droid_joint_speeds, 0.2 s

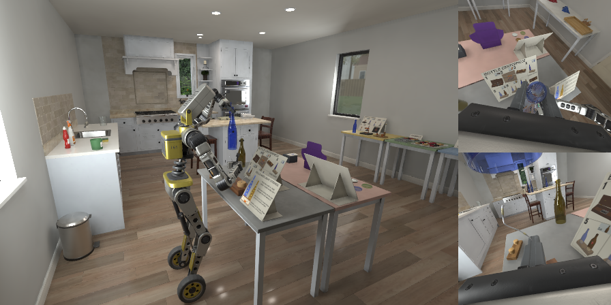R joints 24 21 -50 95 99 -30 112, 429 93 188, 25 96 -12, 97 -25 0, 0. L joints 101 34 -42 107 86 -97 -147, 431 82 601, 59 -49 -65, -64 -77 0, 29. Torso joints 448. Base. Camera -366 -1578 777, 40 88 -26, 91 -42 0

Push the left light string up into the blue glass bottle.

[0.16, -0.02, -0.04, -0.01, -0.09, 0.00, 0.22, 1.00, -0.13, 0.07, 0.00, 0.16, -0.04, 0.07, 0.03, 0.99, 0.000, 0.000, 0.000, 0.00]
